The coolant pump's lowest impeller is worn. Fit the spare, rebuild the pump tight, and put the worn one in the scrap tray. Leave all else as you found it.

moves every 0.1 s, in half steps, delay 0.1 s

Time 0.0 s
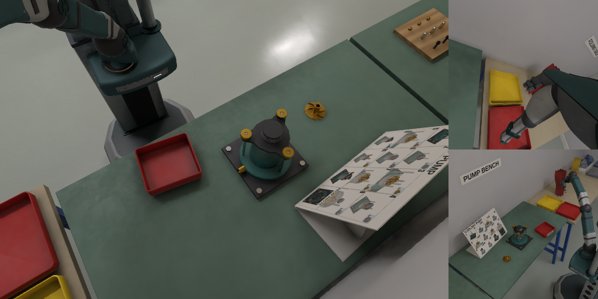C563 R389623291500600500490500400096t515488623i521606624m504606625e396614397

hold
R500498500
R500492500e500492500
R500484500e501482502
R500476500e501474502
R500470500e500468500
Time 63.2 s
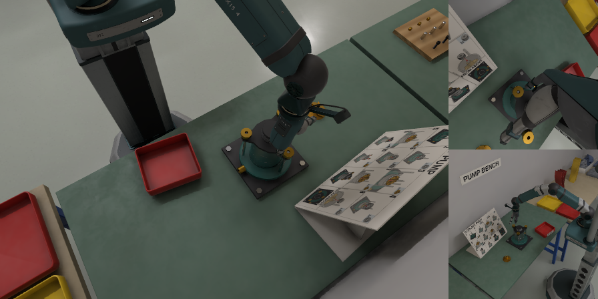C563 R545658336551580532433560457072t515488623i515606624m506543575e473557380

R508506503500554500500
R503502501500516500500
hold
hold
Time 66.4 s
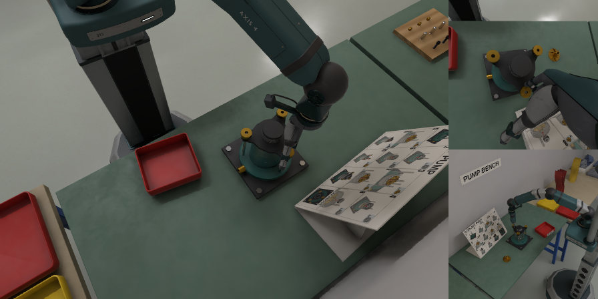C563 R539661325484580442521560577073t515488623i518608623m506543575e478567379

R529500487499380498500i495484504
R528500489499396496500
R497498480499478496500i496483504
R463494469497566497500
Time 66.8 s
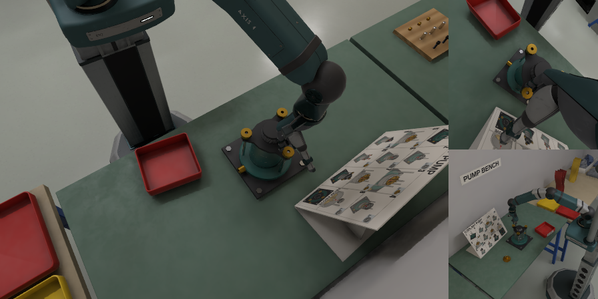C563 R544661323532581450456559567073t515488623i516608623m506543575e477567379

R456490491497610499500i497485504
R464486522499620498500i499500500
R475486542500620500500i502511498
R487490544500620500500i503512497
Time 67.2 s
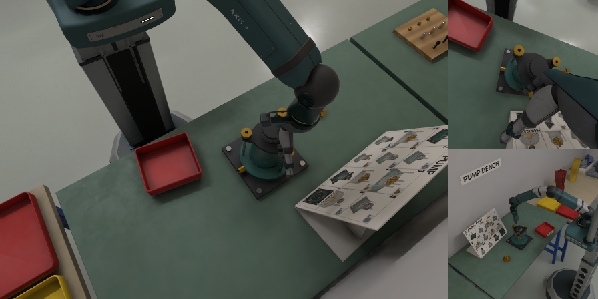C563 R535659322496580440506560580065t515488623i512593627m506543575e475563378

R500498540500620500500i503510498
R509500535500620500500i501505499
R518500530500620500500
R524498523500618500500
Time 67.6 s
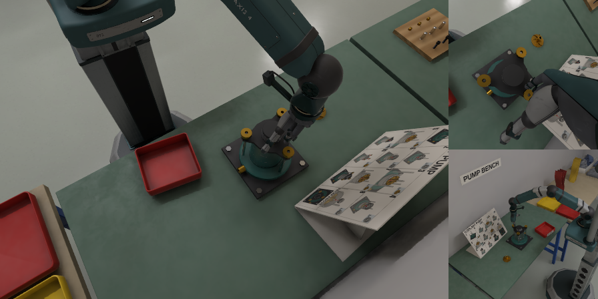C563 R533658332450580466566560545072t515488623i515605624m506543575e476562380

R528500513500618500500
R526502505500618500500
R522500496500618500500
R516500492500620500500
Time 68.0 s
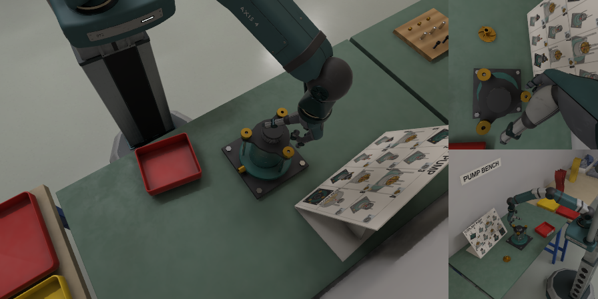C563 R538658337442580517577560478072t515488623i515606624m506543575e477567379

R511500489500620500500
R507500489499610498500
R503500492499568498500
R501500497500526500500
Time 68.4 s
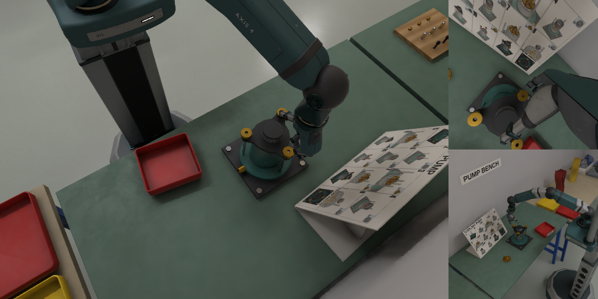C563 R542658336475580555532560427072t515488623i515606624m506543575e476567377

hold
hold
R497498497500548500500
R496498495500598500500
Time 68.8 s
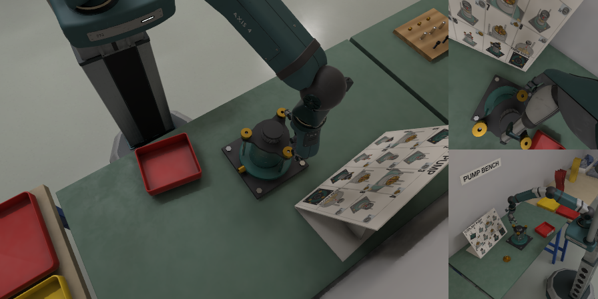C563 R543658336482580558524560424072t515488623i515606624m506543575e476566377

R494498496500616500500
R494498502500618500500
R498498507500618500500
R504502509500618500500
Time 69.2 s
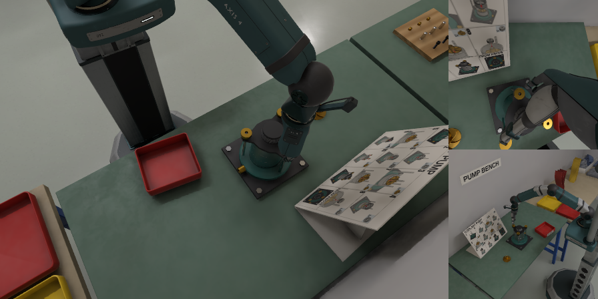C563 R544658336528580553462560430072t515488623i515606624m506543575e473560378

R509506507500618500500
R517510504500618500500
R523512498500620500500
R524512489500612500500
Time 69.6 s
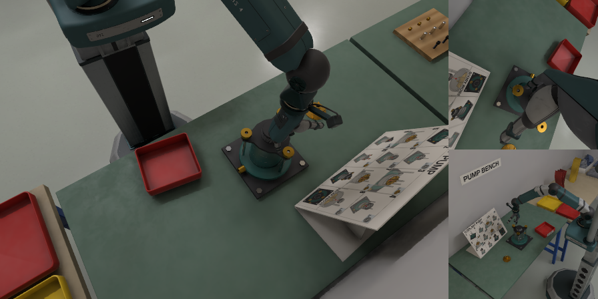C563 R547659335559580512422560484072t515488623i515606624m506543575e474557382

R519508482500570500500
R514506480500518500500
R506502493500454500500
R499502509500406500500
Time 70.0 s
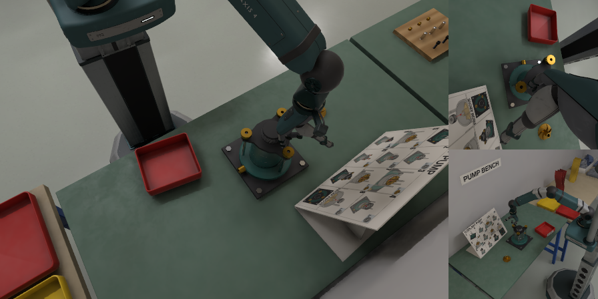C563 R551661332557580481424560526073t515488623i513609622m506543575e477563382

R494500513499384498500i504495502
R490500512499378498500i506494503
R488500513499376498500
R487502511499376498500i507492504
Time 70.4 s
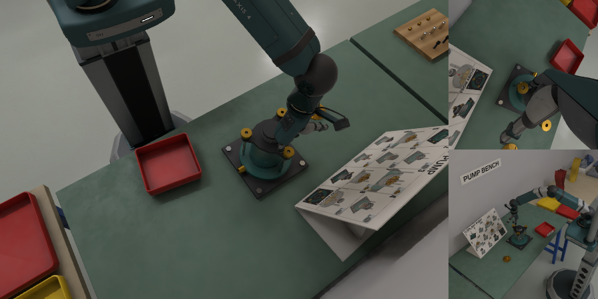C563 R549661336554580526427560467074t515488623i511610621m506543575e475561381

R486500509499376496500i506491504
R486500508499378496500i506489505
R482500505499376498500i505488505
R480502503500376500500i504486505
